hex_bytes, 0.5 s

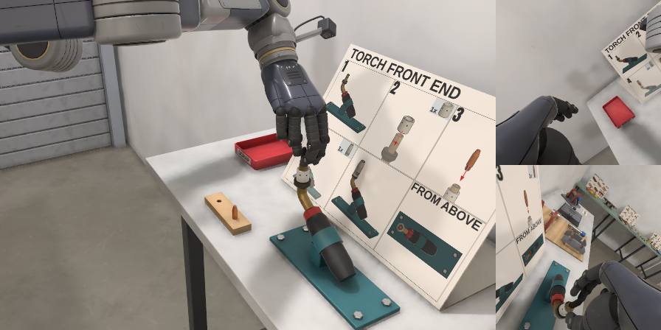R 87 353 677, 3 100 -8, 38 -9 -92, 22, tips 15 28 124, 24 65 125, 6 65 125, -10 40 67, -21 39 60. L -139 164 964, 0 100 0, -89 0 -45, 96, tips 15 12 123, 21 -106 124, 4 -106 125, -13 -107 122, -28 -104 102. Base. Camera 524, 0 48 87, 100 0 0

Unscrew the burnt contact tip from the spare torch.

8068057FE7FE800809DED80183B8008007C98018007C9801800800800800800800800800800800800800000800800800800800800800800800800800800800800800800800800
